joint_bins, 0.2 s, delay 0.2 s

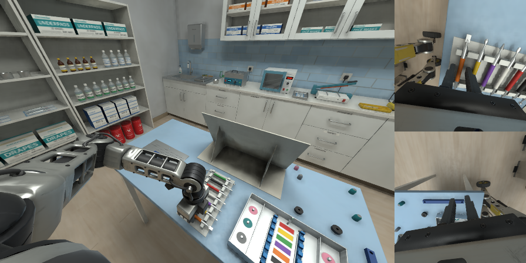R joints 103 98 -109 122 -95 85 109, 300 -420 150, 0 0 -100, -100 -9 0, 22. L joints 59 47 -90 121 -120 82 -21, 319 155 25, 0 0 -100, 99 -14 0, 24. Torso joints 481. Base. Camera 119 41 533, 74 38 -55, 46 -89 0

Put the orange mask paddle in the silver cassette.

128 128 128 128 128 128 128 52 128 128 128 128 128 128 128 56 128 128 128 128
